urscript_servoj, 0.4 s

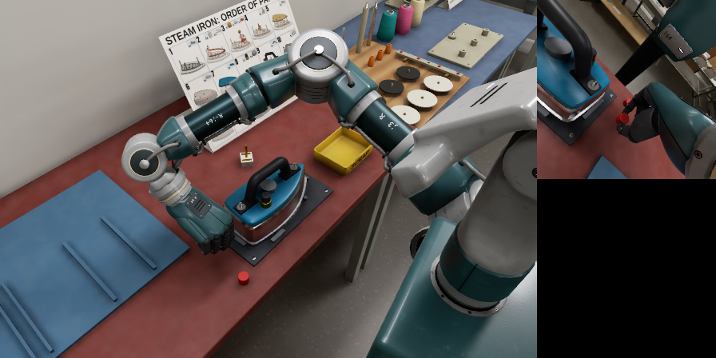R joints 112 14 -118 84 -37 96 51, 443 -5 62, 0 -1 -100, -99 -11 0, 8, tips 15 29 124, 16 60 125, 7 44 66, -10 42 59, -21 41 54. Torso joints 555. Base. Camera 113 308 707, 38 -57 -72, -83 -56 0
servoj([1.9465, 0.2519, -2.0540, 1.4617, -0.6418, 1.6675, 0.8850])
rq_move(233)
set_thumb([0.015, 0.029, 0.124])
set_index([0.016, 0.060, 0.125])
set_middle([0.007, 0.044, 0.066])
set_ring([-0.010, 0.042, 0.059])
set_little([-0.021, 0.041, 0.054])
set_torso([0.555])
set_base([0.000, 0.000, 0.0000])

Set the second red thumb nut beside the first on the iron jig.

servoj([1.8966, 0.2561, -2.0747, 1.4719, -0.6746, 1.6011, 0.8938])
rq_move(255)
set_thumb([0.015, 0.034, 0.123])
set_index([0.016, 0.055, 0.124])
set_middle([0.007, 0.045, 0.066])
